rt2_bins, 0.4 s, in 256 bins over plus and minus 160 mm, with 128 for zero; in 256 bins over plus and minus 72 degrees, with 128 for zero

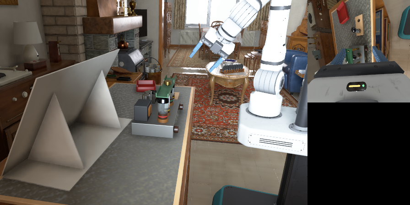R 336 283 1148, 58 -25 -78, -81 -14 -56, 83. Camera 201 1258 1333, 30 -89 -34, -95 -32 0

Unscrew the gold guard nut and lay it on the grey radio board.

0 142 145 131 169 136 70 148
